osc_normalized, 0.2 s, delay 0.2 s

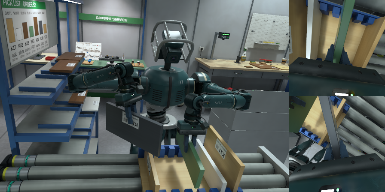R 444 -226 1173, 21 21 -96, 71 -71 0, 18. L 499 17 1067, 19 0 -98, 0 -100 0, 18. Base. Camera 1189 -302 1580, -92 14 -37, 12 99 8

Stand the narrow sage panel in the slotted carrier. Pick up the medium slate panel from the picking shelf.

[0.000, 0.000, 0.000, 0.000, 0.000, 0.000, 0.86, 0.009, -0.006, -0.087, 0.000, 0.000, 0.000, 0.86, 0.000, 0.000, 0.000]
